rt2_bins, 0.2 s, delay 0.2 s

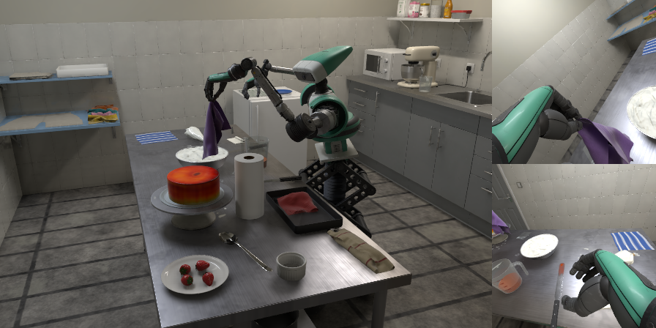R 422 -280 1126, -13 66 -74, 98 21 1, 40, tips 15 19 124, 21 75 125, 4 75 125, -12 74 122, -27 76 110. L 569 397 1244, 34 -7 -94, -91 21 -35, 0, tips 15 -39 125, 21 -52 126, 4 -46 125, -13 -47 121, -28 -49 109. Base. Camera 334 2180 1594, 5 -94 -34, -100 -5 -1

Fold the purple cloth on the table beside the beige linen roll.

0 128 128 144 128 128 128 148 128 128 128 128 128 128 128 128 128 128 128 128 128 128 128 128 128 143 128 128 128 255 128 128 128 128 128 128 128 128 128 128 128 128 128 128 128 128 128 128
